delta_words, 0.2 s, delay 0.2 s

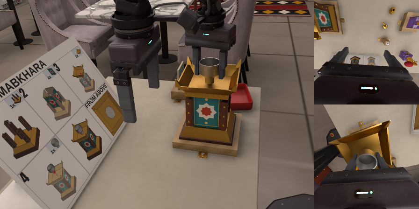R 107 340 689, 1 100 2, -87 0 50, 53. L -47 275 471, 0 100 0, -32 0 -95, 110. Camera 1296, -4 53 85, 100 8 0

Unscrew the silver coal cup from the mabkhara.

R up 1 tipnear 1 ccw 34 tipright 1 close 7 L right 0 tipaway 0
